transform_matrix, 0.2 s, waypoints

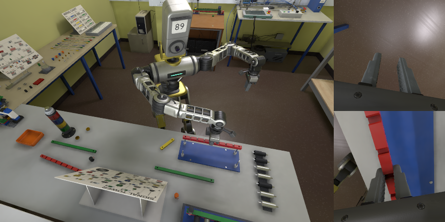R 495 79 873, 0 0 -100, 86 -51 0, 16. L 201 499 927, 0 0 -100, -90 43 0, 29. Base. Camera 874 -273 1665, -65 17 -74, 29 96 -4
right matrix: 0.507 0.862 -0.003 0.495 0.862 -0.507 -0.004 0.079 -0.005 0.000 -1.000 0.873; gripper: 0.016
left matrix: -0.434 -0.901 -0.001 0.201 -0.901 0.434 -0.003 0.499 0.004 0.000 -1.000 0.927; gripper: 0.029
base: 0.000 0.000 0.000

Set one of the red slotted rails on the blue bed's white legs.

right matrix: 0.507 0.862 -0.003 0.495 0.862 -0.507 -0.004 0.079 -0.005 0.000 -1.000 0.868; gripper: 0.000
left matrix: -0.434 -0.901 -0.001 0.201 -0.901 0.434 -0.003 0.499 0.003 -0.001 -1.000 0.927
